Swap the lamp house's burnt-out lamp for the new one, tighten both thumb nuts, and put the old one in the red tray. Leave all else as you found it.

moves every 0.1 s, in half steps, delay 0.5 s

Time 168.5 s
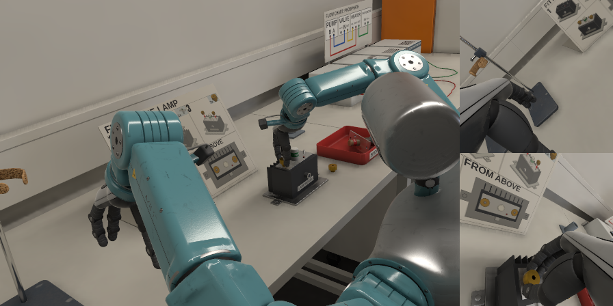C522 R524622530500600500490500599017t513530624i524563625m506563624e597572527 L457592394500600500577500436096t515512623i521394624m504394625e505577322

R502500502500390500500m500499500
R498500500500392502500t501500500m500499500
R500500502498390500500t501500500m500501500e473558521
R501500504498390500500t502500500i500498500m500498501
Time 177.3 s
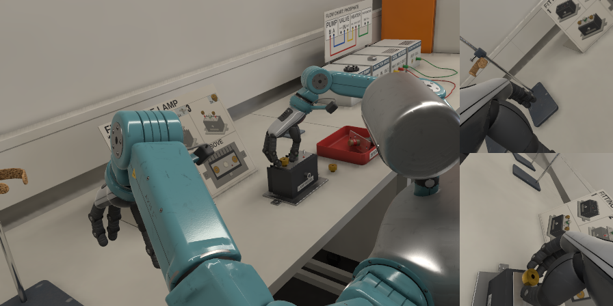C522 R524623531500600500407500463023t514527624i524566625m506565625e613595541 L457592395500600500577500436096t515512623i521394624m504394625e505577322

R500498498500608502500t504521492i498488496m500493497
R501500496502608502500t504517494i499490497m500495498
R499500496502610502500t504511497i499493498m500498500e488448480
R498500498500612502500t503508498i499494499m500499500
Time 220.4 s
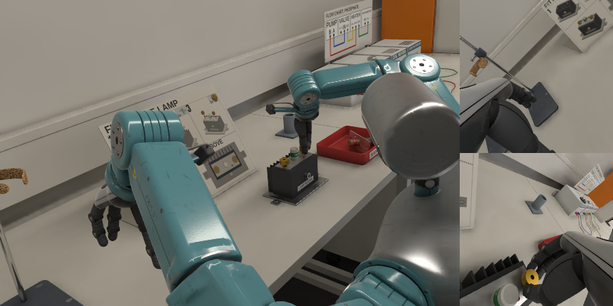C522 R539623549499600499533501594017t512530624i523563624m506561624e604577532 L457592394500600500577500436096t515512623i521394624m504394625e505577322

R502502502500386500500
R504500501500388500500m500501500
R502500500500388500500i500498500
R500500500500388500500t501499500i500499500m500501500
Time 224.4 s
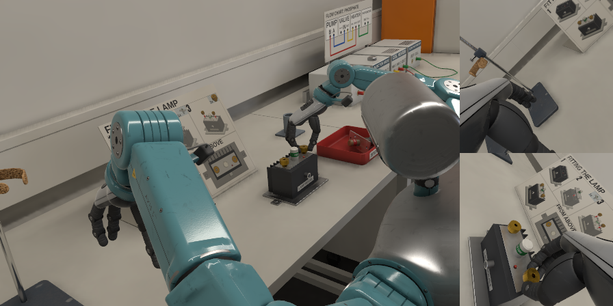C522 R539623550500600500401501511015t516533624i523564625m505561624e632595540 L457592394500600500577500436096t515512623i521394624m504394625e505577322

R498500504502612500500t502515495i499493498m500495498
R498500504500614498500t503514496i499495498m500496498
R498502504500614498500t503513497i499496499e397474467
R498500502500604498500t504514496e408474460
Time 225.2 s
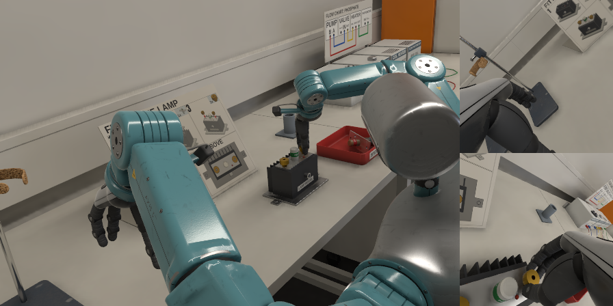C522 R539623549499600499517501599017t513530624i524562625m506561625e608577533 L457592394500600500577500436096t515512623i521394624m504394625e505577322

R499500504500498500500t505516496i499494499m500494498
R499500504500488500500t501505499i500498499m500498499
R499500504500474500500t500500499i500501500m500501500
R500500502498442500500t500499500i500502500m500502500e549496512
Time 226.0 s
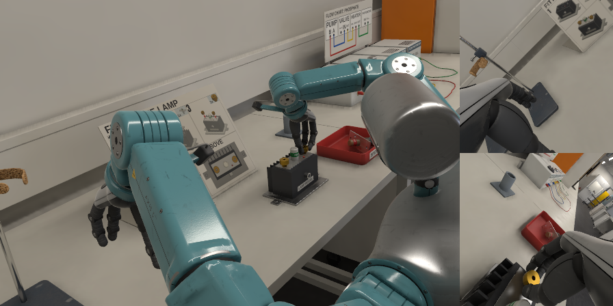C522 R539623549500600500559500580017t512529624i524562625m506562625e596574528 L457592394500600500577500436096t515512623i521394624m504394625e505577322

R504502501500394500500t503525492i498490497m500491497
R504502502500394500500t503534486i498486495m499487494e574552518
R501500504500408500500t502531488
R501500504500482500500t500527489i498487495m499489495
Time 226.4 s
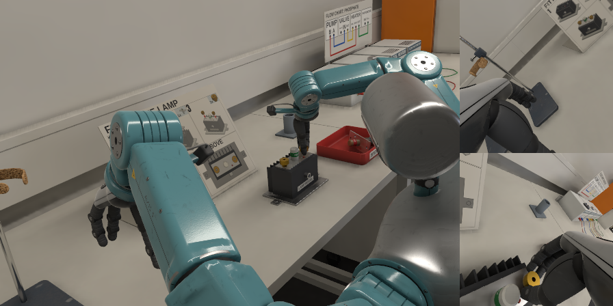C522 R539623550500600500507500600021t513527625i524563625m506563624e610576532 L457592394500600500577500436096t515512623i521394624m504394625e505577322

R499502504498562500500t499525490i498488495m500491496e467470492
R500502502500604500500t498521492i498491497m500493497
R500500502500612500500t499519494i498492498m500494498
R499502504500612500500t500518495i498493498m500494498e405454474
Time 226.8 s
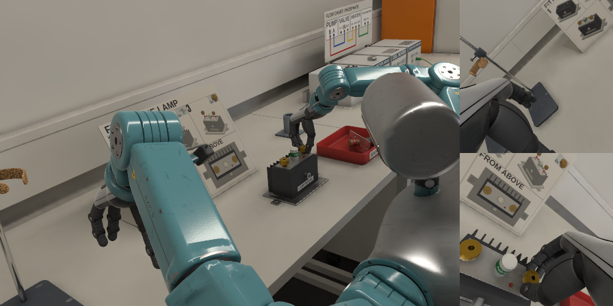C522 R539623549500600500435500576016t517530624i524562625m506561624e627586537 L457592394500600500577500436096t515512623i521394624m504394625e505577322

R499502504500614498500t501517495m500494498
R502502502500614498500t501517495i499495498m500495498
R500502502500606498500t501515496i499496499m500496499e411492471
R500502500500566498500t502514496i499497499
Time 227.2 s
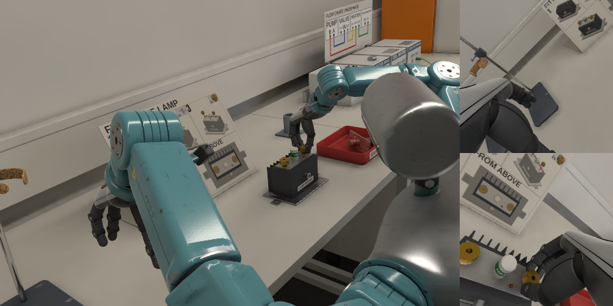C522 R539623549500600500456500590016t515530624i524561625m506561624e623582536 L457592394500600500577500436096t515512623i521394624m504394625e505577322

R502502500500524500500t504514496
R502502500500504500500t505513497
Rt506514497m500494498
Rt506516496i499495498m500493497
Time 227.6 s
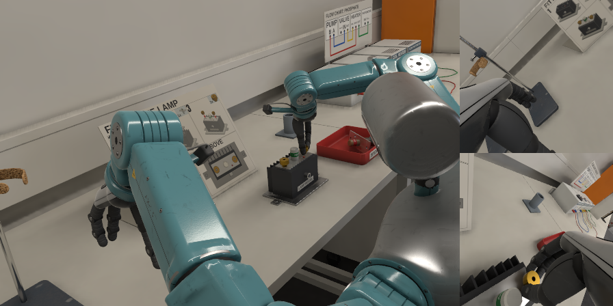C522 R539623549500600500537500593017t513529624i523560625m506561624e603575531 L457592394500600500577500436096t515512623i521394624m504394625e505577322

R502502502498498500500t504512497i500496499m500495498
R502502502498488500500t501504499i500499500m500498499
R502502500500474500500t499500500i500501500m500501500
R502500500500442500500t499499500i499502500m500502500
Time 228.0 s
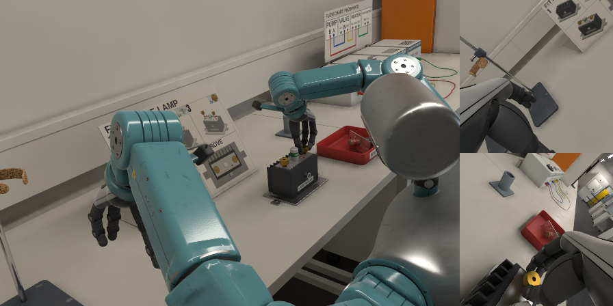C522 R539623549500600500562500578018t512529624i523561625m506563625e595575528 L457592394500600500577500436096t515512623i521394624m504394625e505577322

R502500500500412500500t500501500i500501500m500501500e576504522
R502500500500398502500t500500499i500501500m500501500
R502500500500396500500t503503499i500499500m500498500
R500500500498394500500t503512497i500497499m499497499e593542526
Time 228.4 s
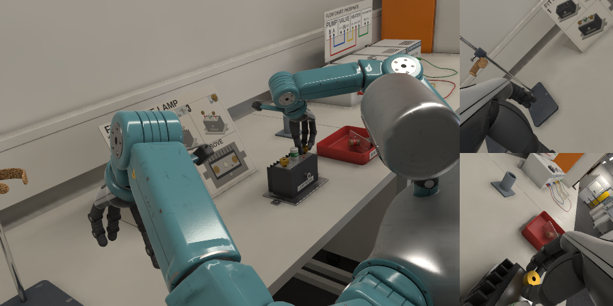C522 R539623549500600500559500581018t513528625i524561625m507563625e596575528 L457592394500600500577500436096t515512623i521394624m504394625e505578322

R500500500498394500500t504526492i499490497m499490496
R502500500500394502500t504539483i497483493m499485492e575548516
R500498502500410502500t504541480i497479492m499483492
R498498502500484502500t503538482i497480492m499486493
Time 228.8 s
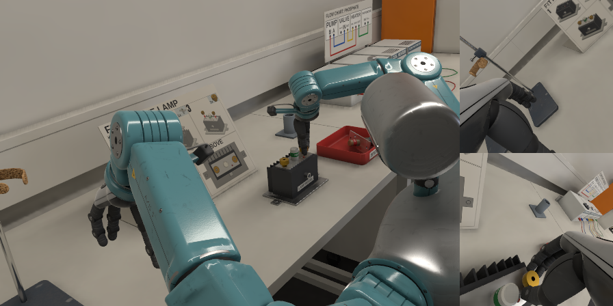C522 R539623550500600500507500600022t512527625i524563625m507564625e610576533 L457592394500600500577500436096t515512623i521394624m504394625e505577322

R496498501500564502500t503534485m500489495
R496498499500604500500t503528488i496486495m501493497e434448483
R496498501500612500500t506521493i497490497m501496499
R496498501502614500500t508513496i498493498m501499500e403450471
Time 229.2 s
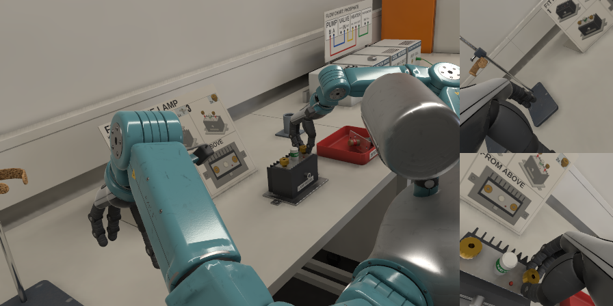C522 R539623549501600500435501576016t516531624i524563625m506560624e628586537 L457592394500600500577500436096t515512623i521394624m504394625e505578322

R496498501502616500500t509509498i498495499m501500500
R496498501502614500500t510507499i498497499m500501500
R494498501502606500500t511504500m500503501e407490470
R494498501502568500500t511504500i499499499m500503501
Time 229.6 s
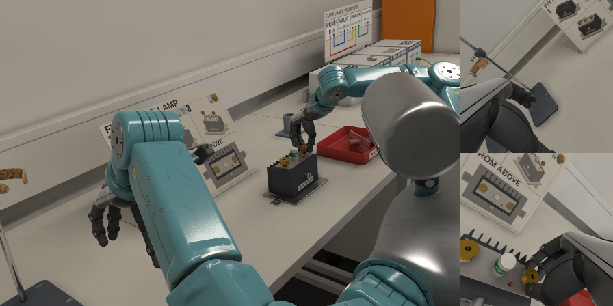C522 R539623549501600499456501590012t509533623i525562625m505558623e623583536 L457592394500600500577500436096t515512623i521394624m504394625e505577322

R496500503502528500500i500497499
Rt507509498i499495499m500498499
Rt506514496i499493498m500495498
R498500504500500500500t505513496i499494498
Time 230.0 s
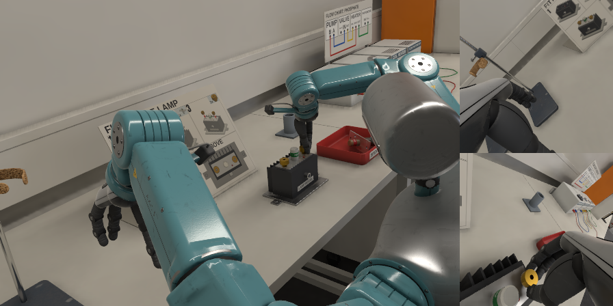C522 R540623549500600499536501593014t507532623i524562625m507560624e603576531 L457592394500600500577500436096t515512623i521394624m504394625e505577322

R498500504500490500500t502504499i500498499m500499500
R498500504500474500500t500499500i500501500m500502500
R499500504502442500500t500498500i500502500m500503500
R500500502500412500500m500502500e576504522
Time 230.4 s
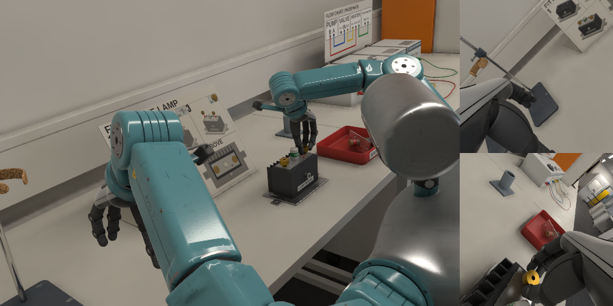C522 R539623549500600500562500579018t512529625i523562625m506563625e596575528 L457592394500600500577500436096t515512623i521394624m504394625e505578322

R502500500500398502500i500502500m500502500
R502500500500396502500t503503500i500499501m500499501
R500500500500396500500t503508499i500499500m500498500e590538524
R500498500500396500500t504525492i499491497m499490496
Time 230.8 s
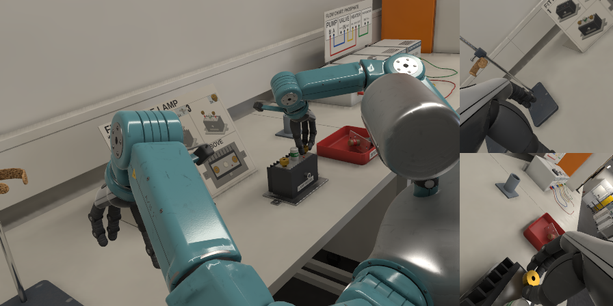C522 R539623549500600499554500584020t512528624i523563625m507563625e598575529 L457592394500600500577500436096t515512623i521394624m504394625e505578322

R500498500500396502500t505540482i498483493m499483492
R501498504500410502500t504537483i498484494m499486493
R499498504500484502500t502536483i497483493m499486493e510502499
R499498504498564500500t499535484i497483494m500487494
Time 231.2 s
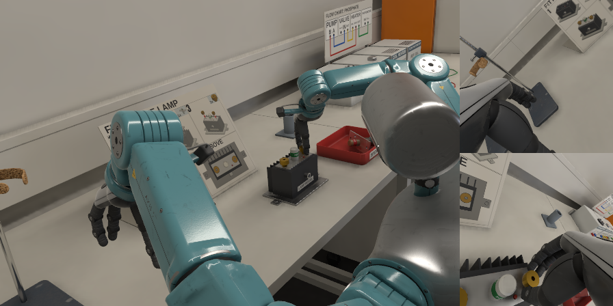C522 R539623550500600500487500599023t513526625i523564625m507565625e615579534 L457592394500600500577500436096t515512623i521394624m504394625e505577322

R498498504500604500500t498532485i497484494m500489495
R498498504500614500500t500529488i498486496m500490496e416446477
R499498504502616500500t502525491i498491497m500492497
R501498504502616500500t506520494i498493498m500494498
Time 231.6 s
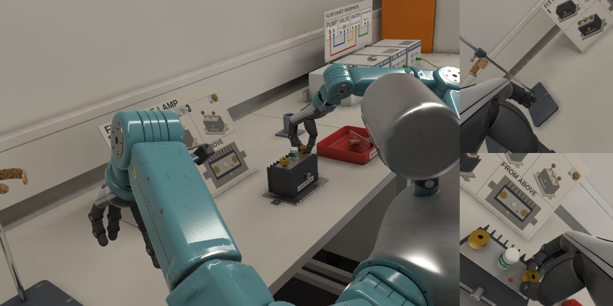C522 R539623549500600500424500565015t519532624i524563625m506560624e630589538 L457592395500600500577500436096t515512623i521394624m504394625e505578322

R499498504502614500500t508516495i499496498m500496498e401478469
R499498504500606498500t510512497i499498499m500497499
R500498502502568498500t510510498i499499500m500498499
R498500504502528500500t511513497i499496499m500497499
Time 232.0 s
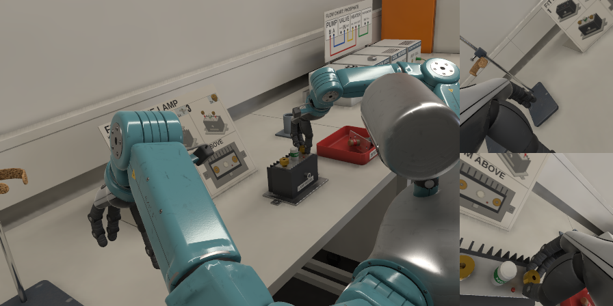C522 R539623549500600499474501597015t511531624i524561624m506562624e618580535 L457592394500600500577500436096t515512623i521394624m504394625e505577322

Rt512519495i499492498m499494498
R499500504500502500500t513520494
Rt510515496i499494498m500496498
R497498506t503504499i499498499m500499499
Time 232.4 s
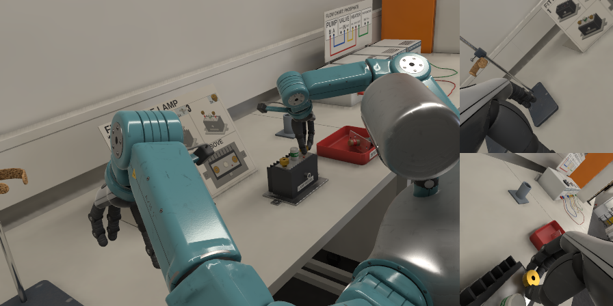C522 R539623549500600499552501585016t508531624i524562624m506561624e598575529 L457592394500600500577500436096t515512623i521394624m504394625e505577322

Rt500499500i499501500m501501500
R498496504t501498500i500502500m500502500
R498494502t502498500i500503500m500503500
R500488500500496500500t502499500i500503500m500503500
